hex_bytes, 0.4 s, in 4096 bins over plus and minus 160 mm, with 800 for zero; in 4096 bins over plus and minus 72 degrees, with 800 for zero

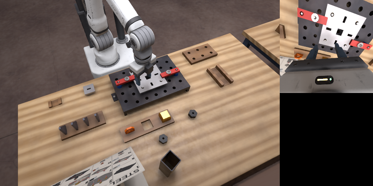R -12 604 481, -1 100 0, 73 0 69, 58. Base. Camera 1522, -4 83 55, 100 5 0

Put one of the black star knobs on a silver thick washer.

2C097289F7F57FE56E797800800800
